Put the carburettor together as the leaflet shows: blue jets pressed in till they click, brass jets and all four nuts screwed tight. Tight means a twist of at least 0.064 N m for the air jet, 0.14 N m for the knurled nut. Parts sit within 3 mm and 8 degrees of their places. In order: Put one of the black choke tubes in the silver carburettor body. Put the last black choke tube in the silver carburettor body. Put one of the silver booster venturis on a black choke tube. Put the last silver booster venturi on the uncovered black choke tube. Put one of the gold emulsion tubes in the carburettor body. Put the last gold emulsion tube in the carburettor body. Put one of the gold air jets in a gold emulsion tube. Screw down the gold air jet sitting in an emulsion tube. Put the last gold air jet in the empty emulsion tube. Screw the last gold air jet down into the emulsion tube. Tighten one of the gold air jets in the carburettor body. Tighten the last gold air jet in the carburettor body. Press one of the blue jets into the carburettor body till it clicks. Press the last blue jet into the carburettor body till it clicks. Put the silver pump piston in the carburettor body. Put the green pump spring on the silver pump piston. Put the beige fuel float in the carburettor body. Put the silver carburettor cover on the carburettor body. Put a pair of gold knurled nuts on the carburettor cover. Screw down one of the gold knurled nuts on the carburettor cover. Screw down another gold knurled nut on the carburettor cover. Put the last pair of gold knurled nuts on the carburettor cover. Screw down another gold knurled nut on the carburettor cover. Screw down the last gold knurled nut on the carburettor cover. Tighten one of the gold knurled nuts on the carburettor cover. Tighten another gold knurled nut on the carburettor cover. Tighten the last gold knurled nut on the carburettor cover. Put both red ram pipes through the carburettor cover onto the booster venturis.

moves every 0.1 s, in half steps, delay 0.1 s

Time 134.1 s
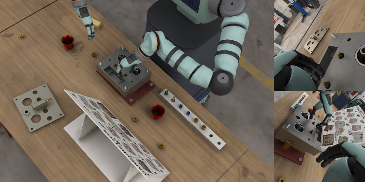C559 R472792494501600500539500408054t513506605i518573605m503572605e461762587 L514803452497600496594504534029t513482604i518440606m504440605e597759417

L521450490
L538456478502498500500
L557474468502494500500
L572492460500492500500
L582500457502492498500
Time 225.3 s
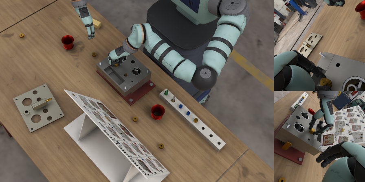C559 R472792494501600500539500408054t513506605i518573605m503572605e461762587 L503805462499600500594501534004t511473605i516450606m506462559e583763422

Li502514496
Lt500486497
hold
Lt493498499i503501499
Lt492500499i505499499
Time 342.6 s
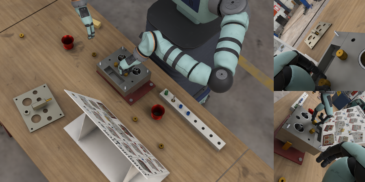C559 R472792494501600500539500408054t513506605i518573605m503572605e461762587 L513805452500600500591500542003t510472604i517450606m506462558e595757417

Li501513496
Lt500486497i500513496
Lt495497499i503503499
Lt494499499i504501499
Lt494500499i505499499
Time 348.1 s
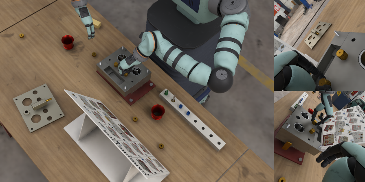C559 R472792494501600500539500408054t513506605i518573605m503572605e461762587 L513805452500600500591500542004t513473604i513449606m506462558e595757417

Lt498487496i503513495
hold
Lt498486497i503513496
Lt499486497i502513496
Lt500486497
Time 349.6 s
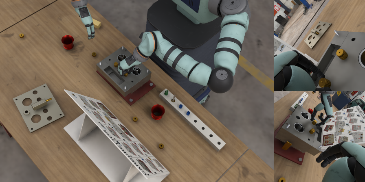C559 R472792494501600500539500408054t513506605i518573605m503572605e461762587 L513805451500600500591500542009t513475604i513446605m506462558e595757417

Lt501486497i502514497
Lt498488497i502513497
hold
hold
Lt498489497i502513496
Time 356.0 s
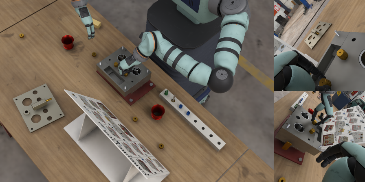C559 R472792494501600500539500408054t513506605i518573605m503572605e461762587 L513805451500600500591500542004t512473604i514450606m506462558e595757417

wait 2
Lt499489497
hold
Lt502489497i501511496
Lt501496498i500505498
Lt501503499i500498499
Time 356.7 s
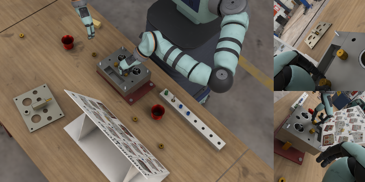C559 R472792494501600500539500408054t513506605i518573605m503572605e461762587 L513805451500600500591500542005t512473604i513450606m506462558e595757417

Lt500504500i500496500
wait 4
Lm500500501
Li499499499m500501503
hold
Lt501498500i500504500m500501503
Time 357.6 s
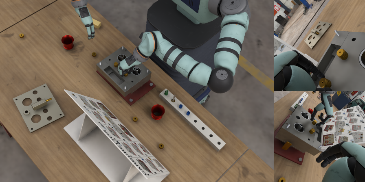C559 R472792494501600500539500408054t513506605i518573605m503572605e461762587 L513805451500600500591500542010t512477604i513446605m506463560e595757417

Lt500495500
hold
Lt500496500
Lt500499500i500504499
Lt501495498i501508497m500500499
Lt501491497i502512496m500500497
Lt501490497i502512496
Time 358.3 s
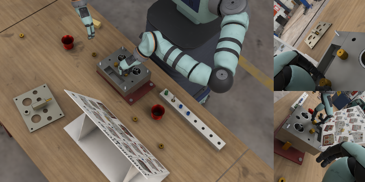C559 R472792494501600500539500408054t513506605i518573605m503572605e461762587 L513805451500600500591500542004t512473604i513450605m506463560e595757417

Lm500500497
Lm500500497
hold
Lm500500497
hold
hold
Lt502490497m500500498
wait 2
Lm500499498
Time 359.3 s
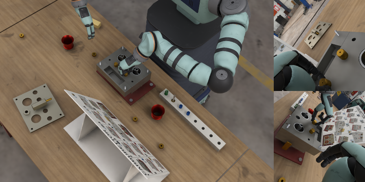C559 R472792494501600500539500408054t513506605i518573605m503572605e461762587 L513805451500600500591500542004t512473604i513450605m506463554e595757417

hold
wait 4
Lt501493498i501506498m500500501
Lt500504500i500496500m500500502
Lt500505500i500495500
Lm500500502
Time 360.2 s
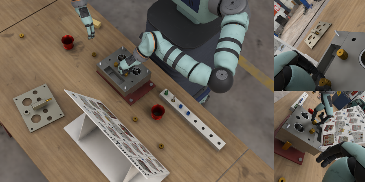C559 R472792494501600500539500408054t513506605i518573605m503572605e461762587 L513805451500600500591500542008t512475604i513447605m506462554e595757417

Lt501502500i499498500m500500502
Lt501501500
Lt501499500i499501500m500500502
Lt501495499i501505499
Lt501489498i502512498
Lt501485497i503515497
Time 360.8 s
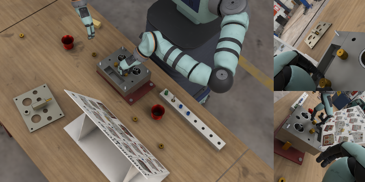C559 R472792494501600500539500408054t513506605i518573605m503572605e461762587 L513805451500600500591500542006t514474604i513448605m506462557e595757417

Lt498487497i502514496m500500501
Lt498488497
Lt498487496i502513495
hold
Lt498486496i503513495
Lt499485496i503514495
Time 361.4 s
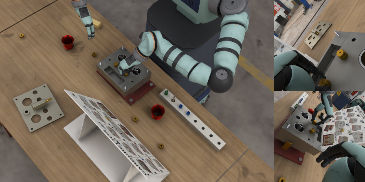C559 R472792494501600500539500408054t513506605i518573605m503572605e461762587 L513805451500600500591500542004t511473604i515450605m506462558e595757417

Lt500485497
Lt501485497
Li499514496
Lt497498500i502502500
Lt495500500i504499500
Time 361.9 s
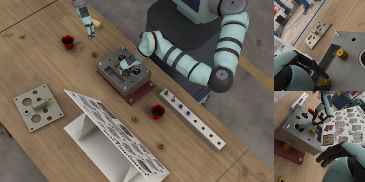C559 R472792494501600500539500408054t513506605i518573605m503572605e461762587 L513805451500600500591500542000t505470604i521453606m506462558e595757417

Lt495502500i503497500
Lt499504500i501496500
Lt505506500i495494500
Lt510506500i490494500
Lt511505500i489496500
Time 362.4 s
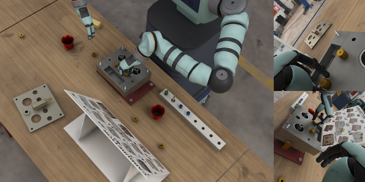C559 R472792494501600500539500408054t513506605i518573605m503572605e461762587 L513805451500600500591500542006t504474605i521448606m506462558e595757417

Lt508500499i493501499
Lt504492498i498508498
Lt502486497i501514497
Lt498486496i502515496
hold
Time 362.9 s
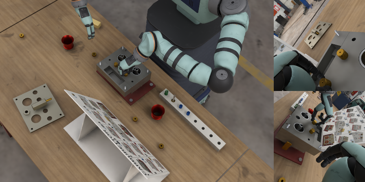C559 R472792494501600500539500408054t513506605i518573605m503572605e461762587 L513805451500600500591500542005t513473604i513449605m506462558e595757417

Li503514495
Lt500487496
Lt500486496
Li503514495
Lt500485497
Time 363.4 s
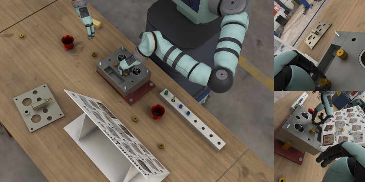C559 R472792494501600500539500408054t513506605i518573605m503572605e461762587 L513805451500600500591500542004t510472604i516450606m506462558e595757417

hold
Lt502485497i500514495
Lt497497500i503503500
Lt495499500i504501500
Lt494501500i504499500
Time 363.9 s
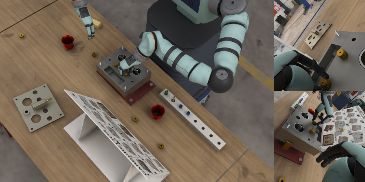C559 R472792494501600500539500408054t513506605i518573605m503572605e461762587 L513805451500600500591500542000t504470605i522452606m506462558e595757417

Lt497502499i502498499
Lt503505500i498495500
Lt509507500i492494500
Lt512506500i489495500
Lt509502500i491499500
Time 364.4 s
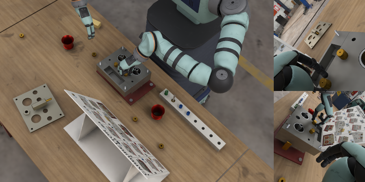C559 R472792494501600500539500408054t513506605i518573605m503572605e461762587 L513805451500600500591500542009t508476605i517446606m506462558e595757417

Lt505495499i496505499
Lt502488497i500512497
Lt501485496i502515496
Lt498487496
Li502513496
Li503513495
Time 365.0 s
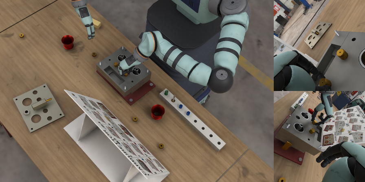C559 R472792494501600500539500408054t513506605i518573605m503572605e461762587 L513805451500600500591500542004t512473604i513450605m506462558e595757417

Lt499487496
Lt499486496i503514495
Lt500485497i503514496
hold
Lt501485497
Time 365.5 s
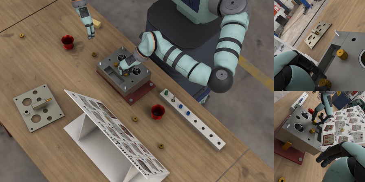C559 R472792494501600500539500408054t513506605i518573605m503572605e461762587 L513805451500600500591500542002t508472604i518451606m506462558e595757417

Li499514495
Lt496499500i502501500
Lt495501500i504499500
Lt496502500i503497500
Lt501504500i500496500
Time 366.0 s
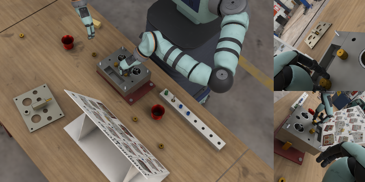C559 R472792494501600500539500408054t513506605i518573605m503572605e461762587 L513805451500600500591500542000t501470604i523452606m506462558e595757417

Lt506506500i494494500
Lt511507500i490494500
Lt511505500i490496500
Lt507499499i494502499
Lt504491498i499510498
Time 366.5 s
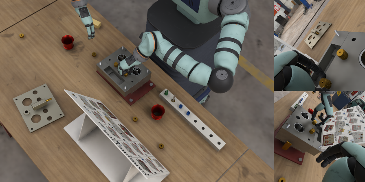C559 R472792494501600500539500408054t513506605i518573605m503572605e461762587 L513805451500600500591500542011t512477604i514445606m506462558e595757417

Lt501485496i501515496
Lt498486497i502514496
Li502513496
hold
Lt499487496i503514495
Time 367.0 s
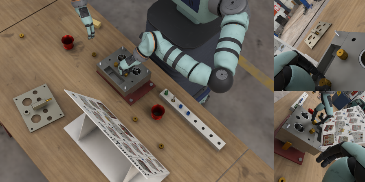C559 R472792494501600500539500408054t513506605i518573605m503572605e461762587 L513805451500600500591500542004t512473604i513450606m506462558e595757417

Lt499486496
Li503514495
Lt500485496
Lt501485497
Li500514495
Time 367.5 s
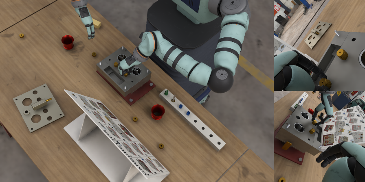C559 R472792494501600500539500408054t513506605i518573605m503572605e461762587 L513805451500600500591500542003t508471604i518450606m506462558e595757417

Lt496497500i504503500
Lt494499499i506501499
Lt494501499i506500499
Lt497503499i502498499
Lt503506500i496495500
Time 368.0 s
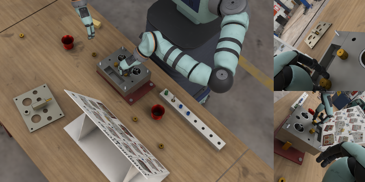C559 R472792494501600500539500408054t513506605i518573605m503572605e461762587 L513805451500600500591500542001t501471604i524452605m506462558e595757417

Lt509506500i491494500
Lt512505500i489495500
Lt509501500i492499500
Lt505494499i497507499
Lt502487497i501513497
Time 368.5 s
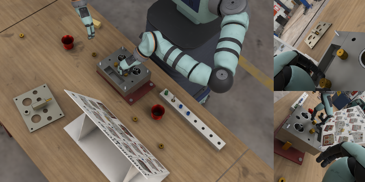C559 R472792494501600500539500408054t513506605i518573605m503572605e461762587 L513805451500600500591500542010t513476604i513446605m506462558e595757417

Lt501485497i502515497
Lt498488497
Lt498488497i502513496
Lt498487496i503513495
hold
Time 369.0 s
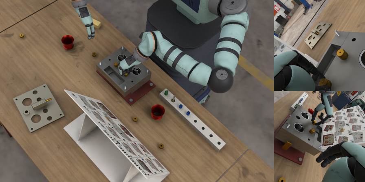C559 R472792494501600500539500408054t513506605i518573605m503572605e461762587 L513805451500600500591500542004t512472604i513450606m506462558e595757417

Lt499486496i503513495
Lt500485496i503514495
hold
Lt502485497
Li498514495
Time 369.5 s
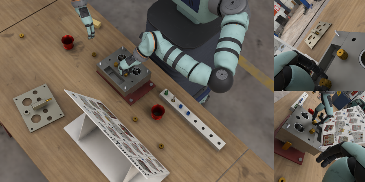C559 R472792494501600500539500408054t513506605i518573605m503572605e461762587 L513805451500600500591500542001t508471604i520452605m506462558e595757417

Lt495499500i503501500
Lt492501499i505499500
hold
Lt500504500i499496500
Lt507506500i493494500
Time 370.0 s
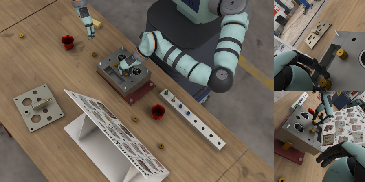C559 R472792494501600500539500408054t513506605i518573605m503572605e461762587 L513805451500600500591500542002t501471604i525451606m506462558e595757417

Lt512506500i489494500
Lt510503500i490498500
Lt506497499i495504499
Lt503489498i500511498
Lt502485496i502515496
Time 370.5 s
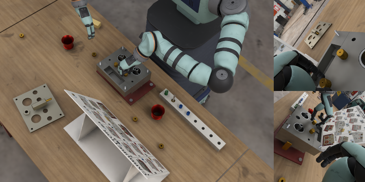C559 R472792494501600500539500408054t513506605i518573605m503572605e461762587 L513805451500600500591500542008t513475604i513448605m506462558e595757417

Lt498487497i502514496
hold
Lt498487496
Lt498487496i503514495
Lt498486496i504514495
Lt498485496
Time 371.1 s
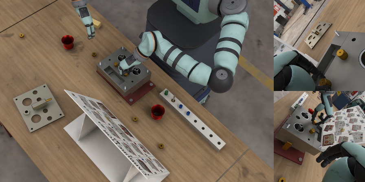C559 R472792494501600500539500408054t513506605i518573605m503572605e461762587 L513805451500600500591500543004t512472604i515449606m506462558e595757417

Li502515495
Li500514495
Lt499485496
Lt492497499i503502499
Lt490499499i505500499
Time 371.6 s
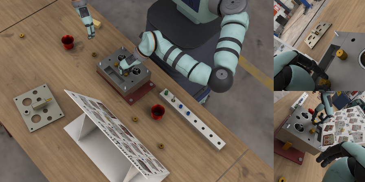C559 R472792494501600500539500408054t513506605i518573605m503572605e461762587 L513805452500600500591500542002t510472605i520452606m506462558e595757417

Lt489500499i505499500
Lt497502499i502497500
Lt504505500i496494500
Lt510506500i490494500
Lt511505500i489496500
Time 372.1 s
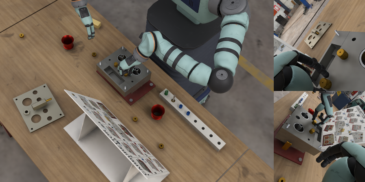C559 R472792494501600500539500408054t513506605i518573605m503572605e461762587 L513805451500600500591500542008t505475604i520447605m506462558e595757417

Lt508500500i493501500
Lt504492498i498508498
Lt502486497i501514497
Lt498486496i502515496
Lt498488497
